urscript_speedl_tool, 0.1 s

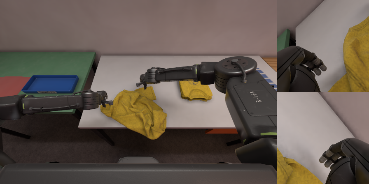R 34 562 457, -1 100 0, -28 0 96, 45, tips 12 11 104, 18 68 105, 3 69 105, -10 69 103, -23 71 91. L -198 563 328, 0 100 0, 10 0 -99, 45, tips 13 -11 104, 18 -68 105, 3 -68 105, -10 -69 102, -23 -70 92. Base. Head 0 54. Camera 1453, 0 81 58, 100 0 0

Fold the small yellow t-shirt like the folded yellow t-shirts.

speedl(in_tool([0.003, 0.011, 0.072, 0.00, 0.00, 0.00]), a=5) # right
rq_move(112) # right
set_thumb([0.000, 0.000, 0.000]) # right
set_index([0.000, 0.000, 0.000]) # right
set_middle([0.000, 0.000, 0.000]) # right
set_ring([0.000, 0.000, 0.000]) # right
set_little([0.000, 0.000, 0.000]) # right
speedl(in_tool([-0.001, -0.006, 0.067, 0.00, 0.00, 0.00]), a=5) # left
rq_move(111) # left
set_thumb([0.000, 0.000, 0.000]) # left
set_index([0.000, 0.000, 0.000]) # left
set_middle([0.000, 0.000, 0.000]) # left
set_ring([0.000, 0.000, 0.000]) # left
set_little([0.000, 0.000, 0.000]) # left
set_base([0.000, 0.000, 0.00])
set_head([0.00, 0.00])
